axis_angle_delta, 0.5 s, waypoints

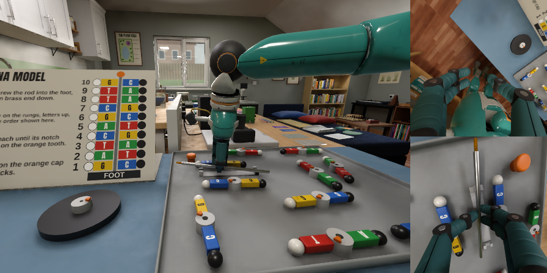R 550 -235 36, 21 -5 -98, 86 -47 21, 2, tips 0 -9 144, 12 10 146, -12 10 146. L 364 248 346, -1 0 -100, 45 -89 0, 30, tips 0 24 146, 12 -23 147, -12 -23 147. Base. Head -24 15. Camera 191 -38 217, 88 -39 -26, -40 -91 0

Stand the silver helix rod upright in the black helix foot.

right position: -0.2 0.4 4.7; rotation: 0.21 0.97 -0.11 12.3; gripper: 0.0; thumb: 0.0 2.2 -1.2; index: 0.0 -1.8 -0.9; middle: 0.0 -1.9 -0.9
left position: 0.2 -0.2 0.0; rotation: -0.01 0.00 1.00 1.0; gripper: 3.0; thumb: 0.0 0.0 0.0; index: 0.0 0.0 -0.1; middle: 0.0 0.0 -0.1
base: 0.0 0.0 0.0
